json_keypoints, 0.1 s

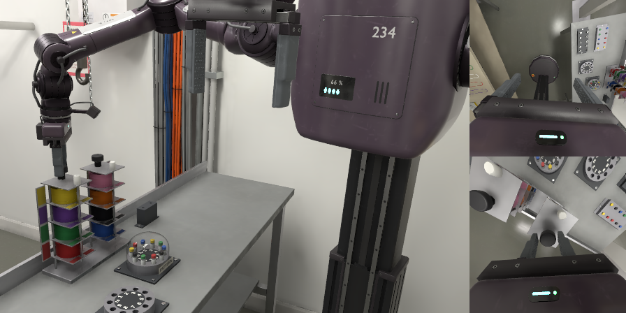R 305 -660 1081, -1 0 -100, 64 76 0, 40. L 442 -30 1364, 0 0 -100, 0 -100 0, 110. Base. Camera 815 248 1424, -77 -57 -29, -60 80 6
{"right": {"points": [305.7, -660.7, 1201.0, 285.7, -683.5, 1081.1, 324.4, -637.4, 1081.0]}, "left": {"points": [442.5, -30.4, 1484.1, 442.2, -95.2, 1363.9, 442.2, 34.8, 1364.2]}, "base": [0.0, 0.0, 0.000]}

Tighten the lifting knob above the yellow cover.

{"right": {"points": [306.2, -661.3, 1200.6, 299.3, -690.6, 1080.6, 311.4, -631.6, 1080.6]}, "left": {"points": [443.0, -31.4, 1483.7, 442.8, -95.9, 1363.4, 442.9, 34.1, 1363.9]}, "base": [-0.2, 0.0, 0.000]}
